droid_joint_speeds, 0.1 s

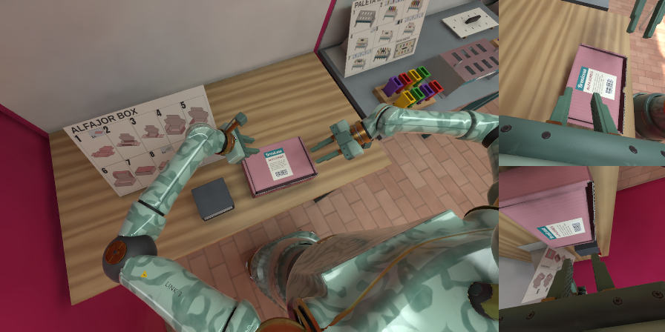R joints 61 59 -74 123 105 -49 157, 387 -93 993, 8 76 -64, -100 8 -4, 30. L joints 75 43 -81 95 125 -63 -35, 492 85 995, 1 -70 -72, -100 1 -2, 30. Torso joints 370. Base. Camera 212 239 1636, 32 -17 -93, -39 -92 3

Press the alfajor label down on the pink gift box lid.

done
